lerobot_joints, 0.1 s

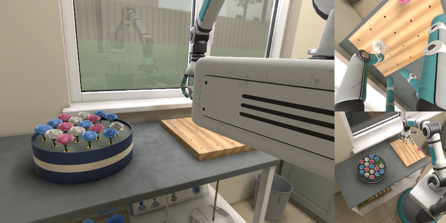R joints 25 46 86 -1 48 -100, 612 -264 179, 0 -2 -100, 25 97 -2, 56, tips 0 -36 146, 113 -37 129, 21 29 146, -21 29 147, -111 -36 131. Torso joints 767. Base. Camera 8 370 347, 76 -59 -28, -61 -79 3
{"j1.pos": 25.2, "j2.pos": 46.0, "j3.pos": 85.6, "j4.pos": -1.5, "j5.pos": 48.1, "j6.pos": -99.7, "grip.pos": 36, "thumb_x.pos": 0.0, "thumb_y.pos": -36.2, "thumb_z.pos": 146.3, "index_x.pos": 112.8, "index_y.pos": -36.7, "index_z.pos": 129.2, "middle_x.pos": 21.4, "middle_y.pos": 29.1, "middle_z.pos": 146.4, "ring_x.pos": -21.3, "ring_y.pos": 29.1, "ring_z.pos": 146.6, "little_x.pos": -111.0, "little_y.pos": -35.9, "little_z.pos": 131.0, "t1.pos": 766.6, "forward.pos": 0.0, "left.pos": 0.0, "turn_left.pos": 0.0}

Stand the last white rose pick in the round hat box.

{"j1.pos": 28.0, "j2.pos": 49.6, "j3.pos": 80.7, "j4.pos": -1.8, "j5.pos": 49.1, "j6.pos": -102.7, "grip.pos": 36, "thumb_x.pos": 0.0, "thumb_y.pos": -35.8, "thumb_z.pos": 146.3, "index_x.pos": 112.9, "index_y.pos": -36.7, "index_z.pos": 129.4, "middle_x.pos": 21.0, "middle_y.pos": 28.7, "middle_z.pos": 146.3, "ring_x.pos": -20.9, "ring_y.pos": 28.7, "ring_z.pos": 145.9, "little_x.pos": -113.0, "little_y.pos": -36.4, "little_z.pos": 129.0, "t1.pos": 766.5, "forward.pos": 0.0, "left.pos": 0.0, "turn_left.pos": 0.0}
